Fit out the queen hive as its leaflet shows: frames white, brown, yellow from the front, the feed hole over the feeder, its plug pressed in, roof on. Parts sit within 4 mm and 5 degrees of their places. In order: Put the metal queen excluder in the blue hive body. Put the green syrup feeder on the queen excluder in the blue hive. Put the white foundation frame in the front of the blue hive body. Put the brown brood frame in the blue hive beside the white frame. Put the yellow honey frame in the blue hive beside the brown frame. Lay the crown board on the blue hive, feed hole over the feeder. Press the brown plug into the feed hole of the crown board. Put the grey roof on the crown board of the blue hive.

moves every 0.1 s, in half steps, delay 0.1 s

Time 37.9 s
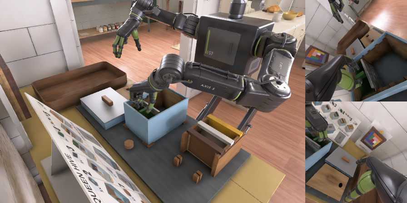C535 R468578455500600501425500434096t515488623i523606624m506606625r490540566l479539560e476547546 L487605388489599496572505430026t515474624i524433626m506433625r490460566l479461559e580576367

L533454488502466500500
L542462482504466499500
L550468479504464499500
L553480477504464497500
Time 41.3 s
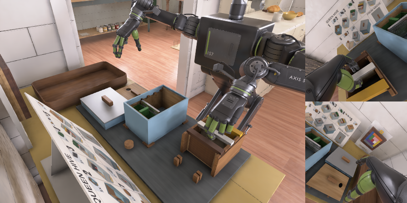C535 R468578455500600501425500434096t515488623i523606624m506606625r490540566l479539560e476548546 L546610362500600501574499567030t515476624i524431626m507431625r490460566l479461559e639571358

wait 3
L500498502
hold
L500498502
L500498502
hold
hold
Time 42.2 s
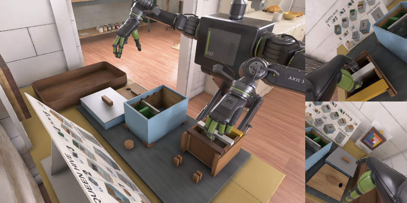C535 R468578455500600501425500434096t515488623i523606624m506606625r490540566l479539560e476548546 L546611363500600501574500567030t515476624i524431626m507431625r490460566l479461559e638572358

Lt500495500i500506500m500505500
Lt500494500
Li500506500m500505500
Lt500495500i500506500m500505500
Lt500496500i500506500m500505500
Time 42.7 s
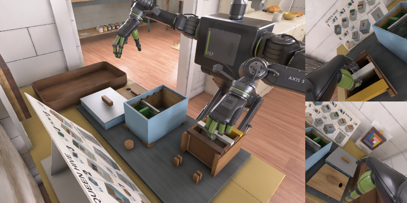C535 R468578455500600501425500434096t515488623i523606624m506606625r490540566l479539560e476548546 L546611363500600501574500567019t515470625i524437626m507436625r490460566l479461559e638572358

Lt500499500i500502500m500501500
Lt501494498i499503498m499501499
Lt501489497i499505498m499503498r500500497l500499498
Lt501487496i499507498m499505498l501500497
Lm500505498r500500497l501500497
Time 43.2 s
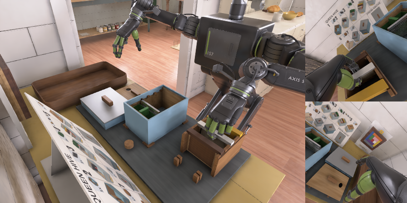C535 R468578455500600501425500434096t515488623i523606624m506606625r490540566l479539560e476548546 L546611363500600501574500567016t515469625i524438626m506438625r490460565l479461559e638572358

Lm500506498r500500497l501499498
Li498508498r500500497l500500498
Lr500500497l500500498
L502496502
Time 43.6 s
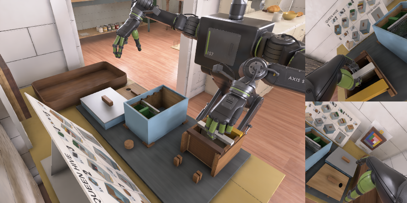C535 R468578455500600501425500434096t515488623i523606624m506606625r490540566l479539560e476548546 L546611363500600501574500567015t515469624i524439626m506438625r490460561l479460555e638572358

L502482502m500505498r500499497l500499498
L502462502
L500438502
L500416502r500499498l500499499e485466496
